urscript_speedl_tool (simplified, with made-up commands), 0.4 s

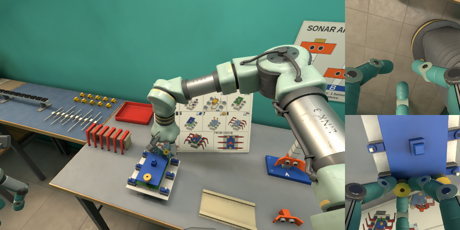R -22 487 404, 0 100 0, -56 0 83, 20, tips 0 -18 147, 14 9 147, -17 10 147. L -354 378 156, 0 100 0, 88 0 47, 30, tips 0 24 147, 20 -12 146, -20 -11 146. Base. Head -13 38. Camera 603, 0 62 79, 100 0 0

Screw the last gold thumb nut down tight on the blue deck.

right: speedl(in_tool([0.000, 0.000, -0.001, 0.01, 0.00, 0.24]), a=5)
right: rq_move(249)
right: set_thumb([0.000, 0.024, -0.015])
right: set_index([-0.029, -0.016, -0.023])
right: set_middle([0.028, -0.017, -0.019])
left: speedl(in_tool([0.000, 0.000, 0.000, 0.00, 0.00, 0.00]), a=5)
left: rq_move(199)
left: set_thumb([0.000, 0.000, 0.000])
left: set_index([0.000, 0.000, 0.000])
left: set_middle([0.000, 0.000, 0.000])
set_base([0.000, 0.000, 0.000])
set_head([0.00, 0.00])
